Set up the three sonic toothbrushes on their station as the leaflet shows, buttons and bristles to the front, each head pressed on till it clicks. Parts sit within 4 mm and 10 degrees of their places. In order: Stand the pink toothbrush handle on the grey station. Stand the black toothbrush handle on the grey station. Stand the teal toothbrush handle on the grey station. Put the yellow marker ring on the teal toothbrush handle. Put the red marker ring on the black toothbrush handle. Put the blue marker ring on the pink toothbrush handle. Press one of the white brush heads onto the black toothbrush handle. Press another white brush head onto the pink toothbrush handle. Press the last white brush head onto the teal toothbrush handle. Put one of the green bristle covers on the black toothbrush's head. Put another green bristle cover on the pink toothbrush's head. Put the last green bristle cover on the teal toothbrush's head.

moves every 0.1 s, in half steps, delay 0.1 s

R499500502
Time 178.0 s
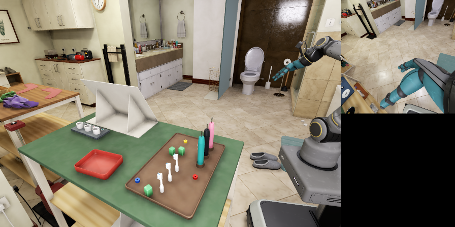C525 R636561478424564492522538590080t513490603i518589604m503589605e661542382

R499496502
R499490502e500488500
R497476501e500476500
R497464501e500460500
R497450501e500450500
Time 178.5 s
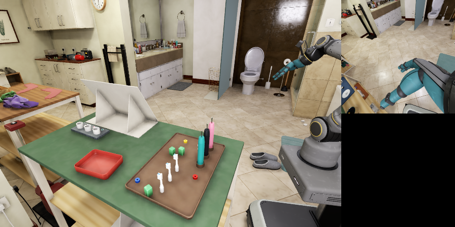C525 R636559478424564492522538590080t513490603i518589604m503589605e661541382

R499438502e499444502
R499430502e501442503
R499434502e501442503
R497440501e502444501
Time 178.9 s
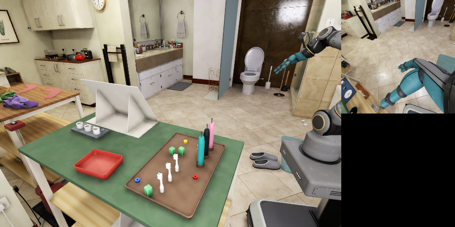C525 R636550478424564492522538590080t513490603i518589604m503589605e661532382

R497444501e500444500
R497444501e500444500
R499442502e500444500
R499446502e500444500
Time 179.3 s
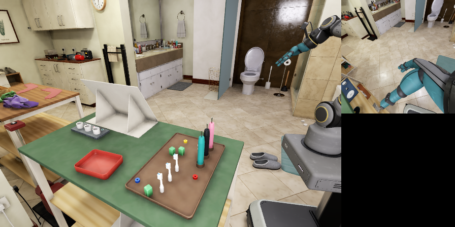C525 R636540478424564492522538590080t513490603i518589604m503589605e661523382

R499446502e500444500
R497446501e500444500
R497444501e500444500
R497444501e500444500
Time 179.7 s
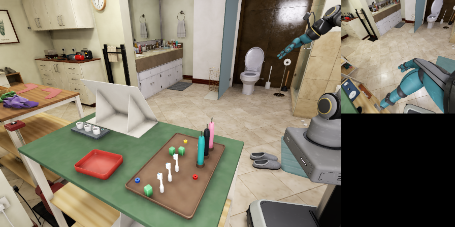C525 R636531478424564492522538590080t513490603i518589604m503589605e661514382

R499444502e500444500
R499444502e500444500
R498446504e500444500
R496446503e500444500
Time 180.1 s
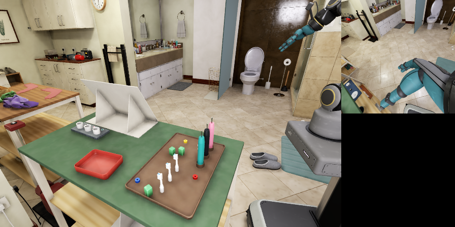C525 R636522478424564492522538590080t513490603i518589604m503589605e661504382

R496448503e500444500
R497452501e499446497
R499462502e499452497
R499476502e499468497
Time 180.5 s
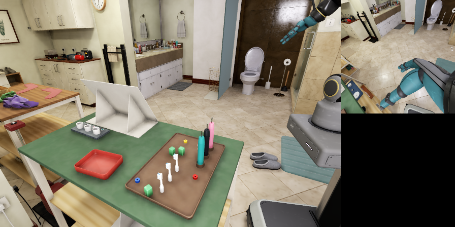C525 R636513478424564492522538590080t513490603i518589604m503589605e661495382

hold
hold
hold
hold
R497498501 B501497503
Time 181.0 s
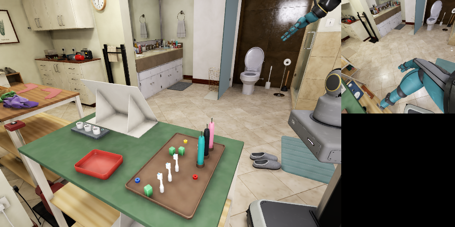C525 R636510478424564492522538590080t513490603i518589604m503589605e661491382

B503492508
B505485515
B507479521
B509473528
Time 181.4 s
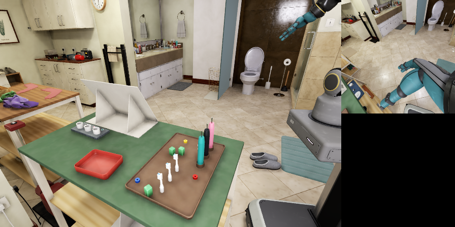C525 R634510480424564490520537591080t513490603i518589604m503589605e661491385

B512467534
B514461539
B516456544
B518452549
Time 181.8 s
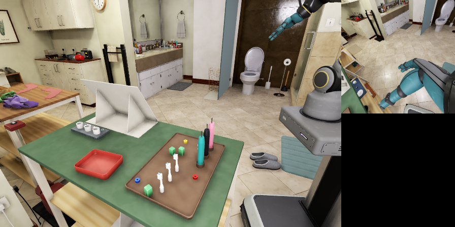C525 R625510490425564483511537592080t513490603i518589604m503589605e660491397

B520447555
B522443559
B524439562
B525436565
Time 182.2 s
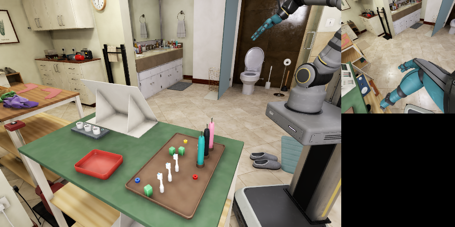C525 R609510503429564472497537593080t513490603i518589604m503589605e658491417

B526434569
B527432571
B528430573
B528428574
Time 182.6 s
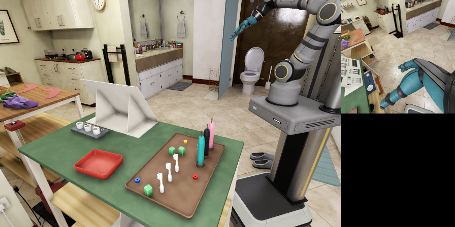C525 R585510517436564459479538590080t513490603i518589604m503589605e650491441

B529428575
B529428574
B529429574
B528429573
